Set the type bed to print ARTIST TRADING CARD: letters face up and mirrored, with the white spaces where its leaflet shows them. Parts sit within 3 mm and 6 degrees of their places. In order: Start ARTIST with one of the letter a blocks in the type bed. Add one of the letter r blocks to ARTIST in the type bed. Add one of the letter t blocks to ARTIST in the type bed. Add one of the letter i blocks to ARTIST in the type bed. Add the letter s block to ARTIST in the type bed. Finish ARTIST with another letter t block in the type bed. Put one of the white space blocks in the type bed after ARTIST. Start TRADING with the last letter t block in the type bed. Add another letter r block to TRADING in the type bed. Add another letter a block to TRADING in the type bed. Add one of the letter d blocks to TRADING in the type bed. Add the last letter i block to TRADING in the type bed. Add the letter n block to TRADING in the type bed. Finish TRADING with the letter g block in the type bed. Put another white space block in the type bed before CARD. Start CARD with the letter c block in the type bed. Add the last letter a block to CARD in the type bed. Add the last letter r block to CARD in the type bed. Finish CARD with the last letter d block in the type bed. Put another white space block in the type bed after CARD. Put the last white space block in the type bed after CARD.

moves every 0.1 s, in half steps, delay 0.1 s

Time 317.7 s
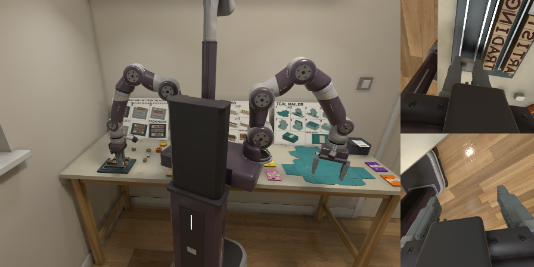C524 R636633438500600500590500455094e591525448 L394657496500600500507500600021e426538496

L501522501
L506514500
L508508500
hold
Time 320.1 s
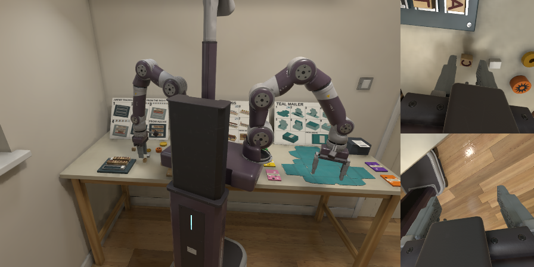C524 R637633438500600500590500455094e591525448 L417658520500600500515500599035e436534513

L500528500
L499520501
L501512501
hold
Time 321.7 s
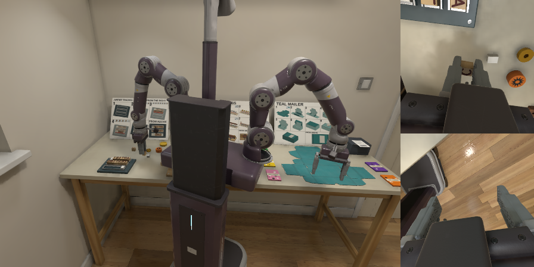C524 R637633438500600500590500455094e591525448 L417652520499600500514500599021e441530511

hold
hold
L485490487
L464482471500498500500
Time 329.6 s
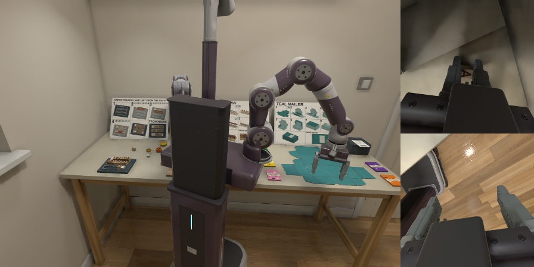C524 R637633439500600500590500455094e591525448 L451662620474595519559500580021e472555560

L500442497
L500480497
hold
hold
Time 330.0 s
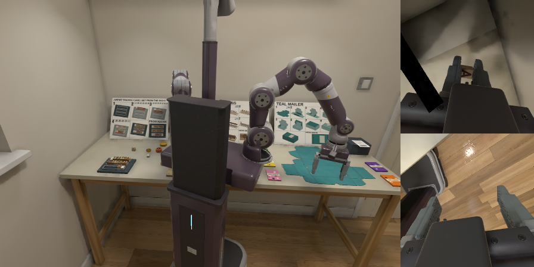C524 R637633439500600500590500455094e591525448 L451652620474595519559500580021e472551558

L500498500
L502496496
L502488482500498500500
L503482465500496500500
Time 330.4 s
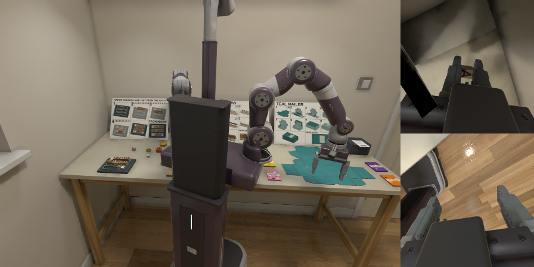C524 R637633439500600500590500455094e591525448 L451652619474595519559500581021e473549557

L501486434500492500500
L493494405500488500500
L481498386500488500500
L467498377497486500500
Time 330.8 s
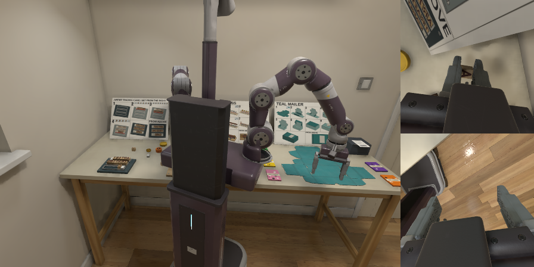C524 R637633439500600500590500455094e591525448 L451649603473595518554499584021e472541546

L457498375497484500500
L449500378497484500500
L442500382497484500500
L437500383499484501500
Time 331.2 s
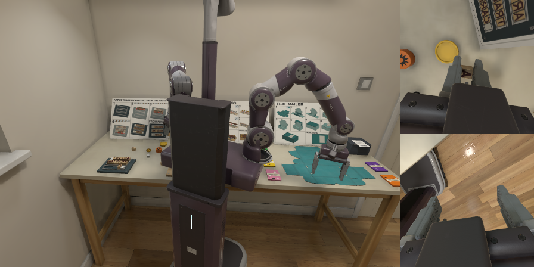C524 R637633439500600500590500455094e591525448 L441649576472595515545499589021e468536531

L434500386499484501500
Re500502500 L432498389499484501500e473488448
L427498390497484503500
L424500396497484503500
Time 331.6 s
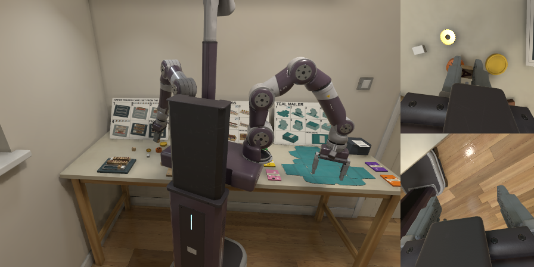C524 R637633438500600500590500455094e591525448 L427649552471595512534499594021e462533517

L423500394497484503500
L420498394499484501500
L419496395497484500500
L417498397496484501500
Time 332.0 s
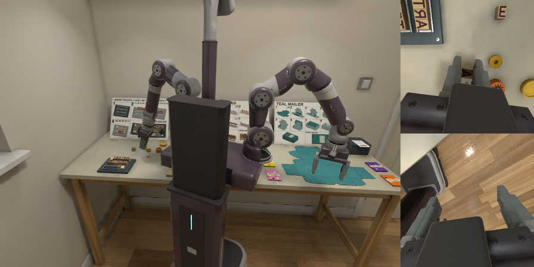C524 R637633438500600500590500455094e591525448 L410649529470595509523498597021e452532508

L416498398497484503500
L417498402497484503500
L424506410497486503500
L432514421497488503500
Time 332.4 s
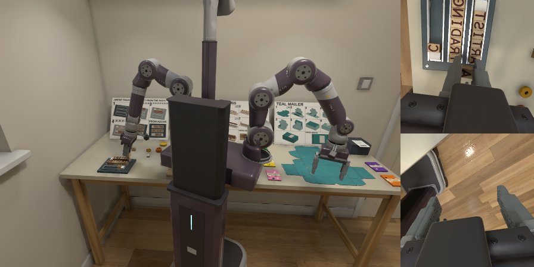C524 R636633438500600500590500455094e591525448 L392650507469595505512499599021e437533500

L451514445497492503500
L470510468497494503500
L485504487
hold
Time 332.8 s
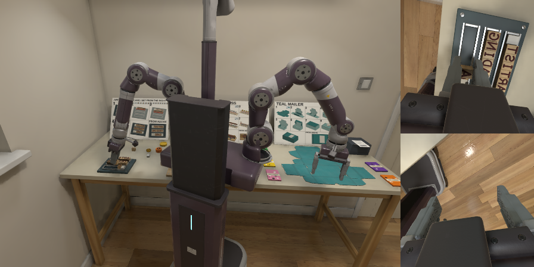C524 R636633438500600500590500455094e591525448 L383653496468595502507500600021e431536496

L500498500500500500500
hold
hold
hold
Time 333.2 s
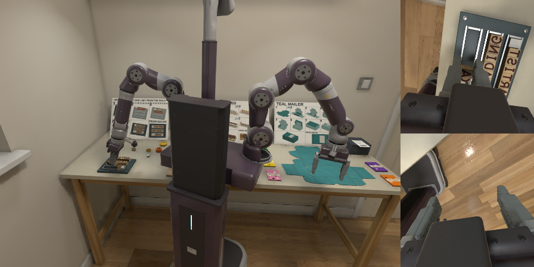C524 R636633438500600500590500455094e590525448 L383653496468595502507500600021e431536496

hold
L503498503
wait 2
L500500503
hold
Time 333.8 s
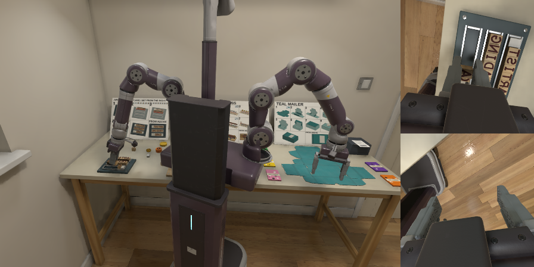C524 R636633438500600500590500455094e590525448 L383653497468595502507500600021e431536496

hold
L501512501
L501526501
L501526501
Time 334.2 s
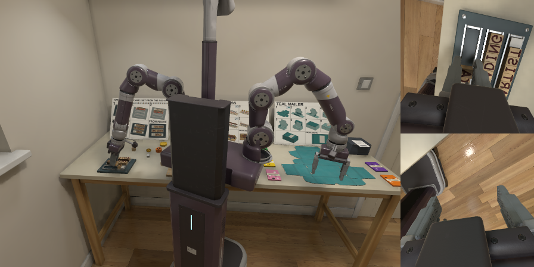C524 R636633438500600500590500455094e590525448 L383656497468595502507500600021e431539496

L501520501
L504512502
L507508502
hold
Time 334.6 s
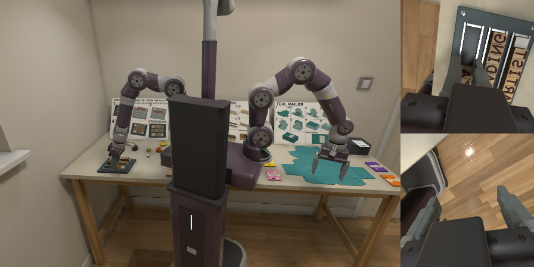C524 R636633438500600500590500455094e590525448 L384660497468595502507500600021e432543496

L501500499
hold
hold
L501500499499500499514
L501500499499500499504
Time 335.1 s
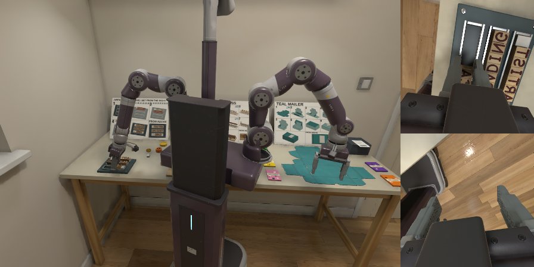C524 R636633438500600500590500455094e590525448 L384660497469595502507500600023e432542496

L501488499
L500468500
L507462507
L518472519
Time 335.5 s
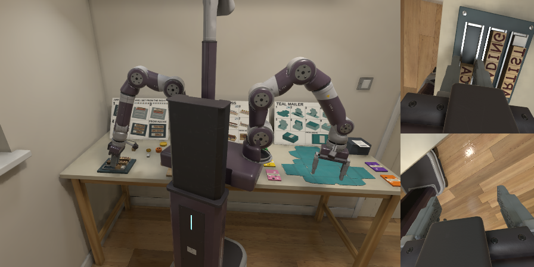C524 R636633438500600500590500455094e590525448 L384655497469595502507500600025e432537496

L533482538
L555492558
L571498576500500494510
L582500588501500483500
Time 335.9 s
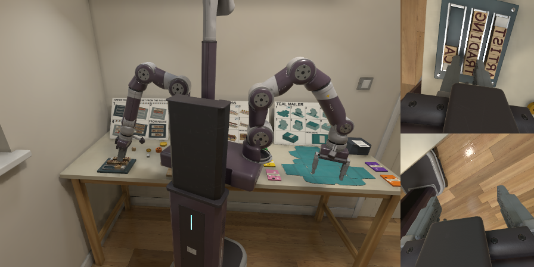C524 R637633438500600500590500455094e590525448 L395652509470595501506501600035e442535503

L578502583499504476500
L564504569499512479500
L552504558499516482500
L549502553499518482500
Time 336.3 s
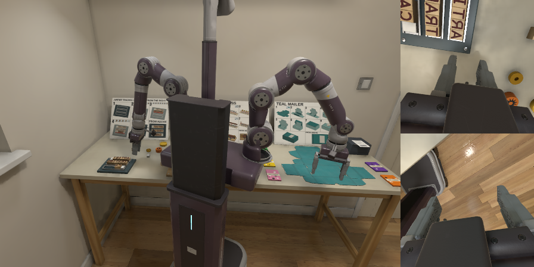C524 R636633438500600500590500455094e591525448 L410652525484599501513501599035e439529515

L544504544499522484500
L536506535498524489500
L532504531499526490500
L532502531499528490500
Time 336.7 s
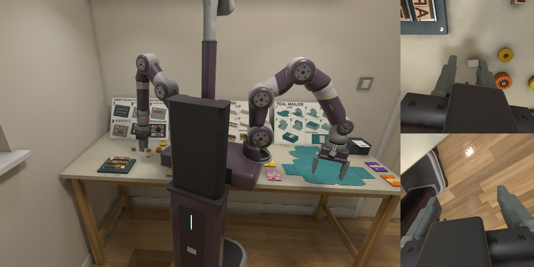C524 R636633439500600500590500455094e591525448 L418652533492600501530502595035e437528524

L532502531499526487500
L537502537499532490500
L556500560500558494500e540502540
Re503498500 L578500583500584497500e561502550
